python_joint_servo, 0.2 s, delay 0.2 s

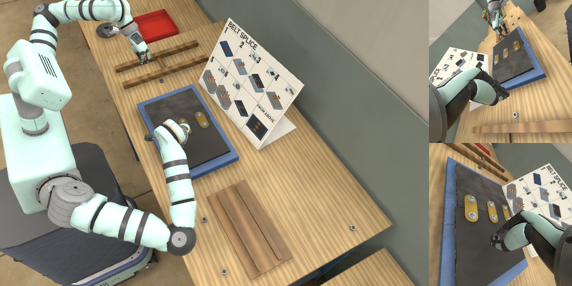R joints 70 58 -37 126 99 -96 61, 475 -102 941, -1 -1 -100, 72 69 -1, 4, tips 13 28 105, 13 53 106, 5 37 55. L joints 72 95 -42 112 144 -78 -7, 470 271 1004, -1 1 -100, -42 91 1, 0, tips 11 -40 102, 18 -37 104, 3 -41 105. Torso joints 160. Base. Camera 290 -717 1887, 25 50 -83, 90 -44 0
right.servo_j([1.221, 1.019, -0.639, 2.194, 1.733, -1.683, 1.063])
right.gripper.move(0.004)
right.move_thumb(0.013, 0.028, 0.105)
right.move_index(0.013, 0.053, 0.106)
right.move_middle(0.005, 0.037, 0.055)
left.servo_j([1.262, 1.665, -0.732, 1.953, 2.512, -1.369, -0.115])
left.gripper.move(0.000)
left.move_thumb(0.011, -0.040, 0.102)
left.move_index(0.018, -0.037, 0.104)
left.move_middle(0.003, -0.041, 0.105)
torso.move(0.160)
base.move(0.000, 0.000, 0.000)

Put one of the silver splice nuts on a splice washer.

right.servo_j([1.410, 0.784, -0.810, 2.038, 1.595, -1.787, 1.335])
right.gripper.move(0.000)
right.move_thumb(0.015, 0.036, 0.102)
right.move_index(0.014, 0.046, 0.104)
right.move_middle(0.005, 0.038, 0.054)
left.servo_j([1.266, 1.670, -0.729, 1.954, 2.518, -1.371, -0.113])
left.move_thumb(0.014, -0.047, 0.099)
left.move_index(0.017, -0.033, 0.102)
left.move_middle(0.004, -0.037, 0.103)
torso.move(0.158)
